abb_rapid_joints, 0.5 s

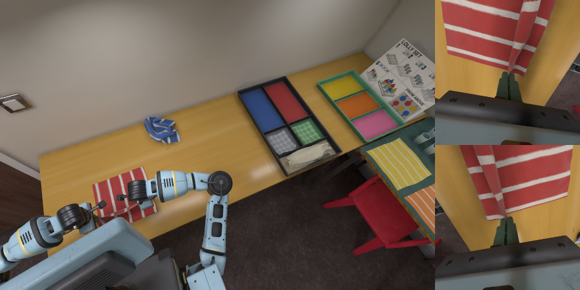R joints 133 35 -86 114 -87 94 -11, 482 -123 908, 14 0 -99, 99 0 14, 2. L joints 132 32 -84 112 -88 95 -10, 481 109 908, 14 0 -99, -99 0 -14, 2. Torso joints 296. Base. Camera 132 -271 1943, 41 -22 -89, -40 -91 4
T_ROB_R: MoveAbsJ [133.0,35.0,-85.5,113.6,-87.2,94.1,-11.4], vmax, fine, tool0;
T_ROB_R: g_MoveTo 1.9;
T_ROB_L: MoveAbsJ [131.6,32.4,-83.9,112.5,-88.0,95.5,-9.8], vmax, fine, tool0;
T_ROB_L: g_MoveTo 1.9;
Set_torso [296.0];
Set_base [0.0,0.0,0.0];

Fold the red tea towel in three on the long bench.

T_ROB_R: MoveAbsJ [130.6,31.9,-85.7,102.8,-81.0,96.8,-18.4], vmax, fine, tool0;
T_ROB_R: g_MoveTo 0.0;
T_ROB_L: MoveAbsJ [129.1,29.8,-83.9,101.9,-81.7,97.9,-17.0], vmax, fine, tool0;
T_ROB_L: g_MoveTo 0.0;
